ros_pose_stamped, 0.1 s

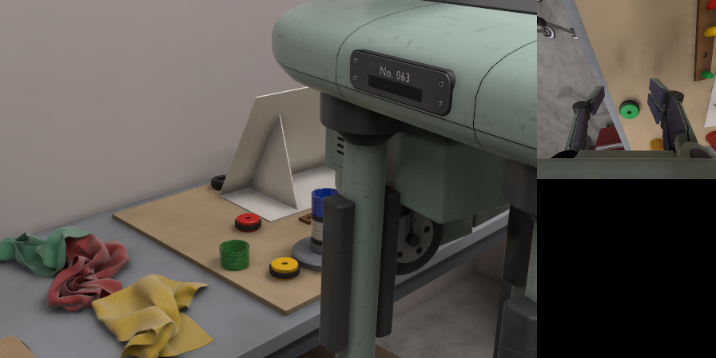R 578 -361 110, 0 1 -100, 100 -4 -1, 70. Base. Camera -424 534 613, 82 -45 -35, -49 -87 -2
pose: {position: {x: 0.5777, y: -0.3607, z: 0.1097}, orientation: {x: -0.721, y: -0.693, z: -0.002, w: 0.006}}
gripper: {position: 0.0702}
base: {forward: 0.0000, left: 0.0000, turn_left: 0.000}

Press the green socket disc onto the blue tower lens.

pose: {position: {x: 0.5805, y: -0.4094, z: 0.0917}, orientation: {x: -0.721, y: -0.693, z: 0.000, w: 0.001}}
base: {forward: 0.0000, left: 0.0001, turn_left: 0.000}
